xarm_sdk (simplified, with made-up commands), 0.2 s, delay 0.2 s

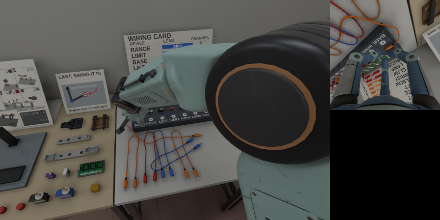R 526 223 102, 49 -2 -87, 81 36 45, 16, tips 0 -17 145, 14 8 145, -13 7 145. Base. Camera 63 195 598, 68 -13 -72, -19 -98 0
arm.set_servo_cartesian([525.8, 222.7, 102.0, 152.5, 11.4, 108.1])
arm.set_gripper_position(93)
arm.move_thumb(0.0, -16.6, 145.2)
arm.move_index(13.6, 8.0, 144.7)
arm.move_middle(-12.9, 7.4, 145.0)
base.move(0.0, 0.0, 0.0)

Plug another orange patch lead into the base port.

arm.set_servo_cartesian([533.9, 234.6, 101.3, 166.1, 26.4, 129.4])
arm.set_gripper_position(133)
arm.move_thumb(0.0, -19.5, 146.3)
arm.move_index(16.7, 9.1, 146.7)
arm.move_middle(-17.0, 9.5, 146.1)
base.move(0.0, -0.1, 0.0)
